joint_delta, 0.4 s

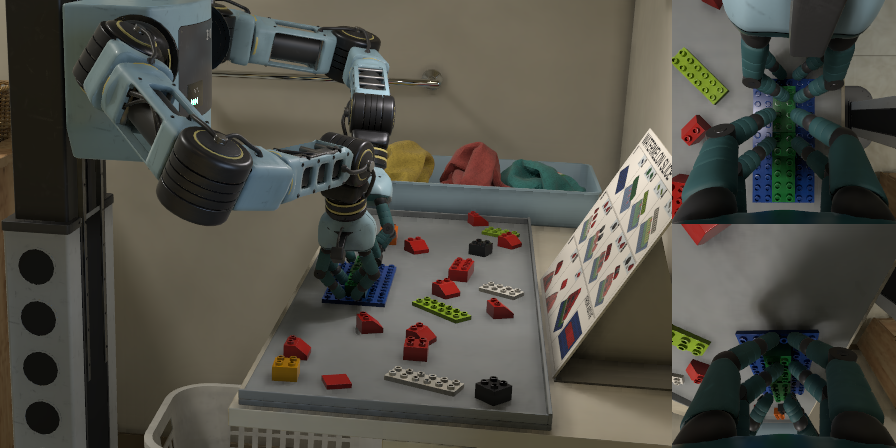R joints 58 51 -80 122 71 -67 -110, 372 -79 37, 2 35 -94, -100 3 -1, 7, tips 19 -12 131, 19 11 131, -19 13 131, -19 -8 128. L joints 81 33 -99 114 -98 56 -100, 380 -18 69, 0 -41 -91, -100 1 0, 14, tips 18 14 131, 19 -16 131, -19 -17 131, -19 16 131. Torso joints 682. Base. Camera 552 -1675 559, -12 96 -26, 99 13 3

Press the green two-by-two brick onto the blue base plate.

R497493494491496497502501t500500500i500500500m500499500r500496503 L488504497495494484491486t500485494i500522491m500522491r500478491 B500500500
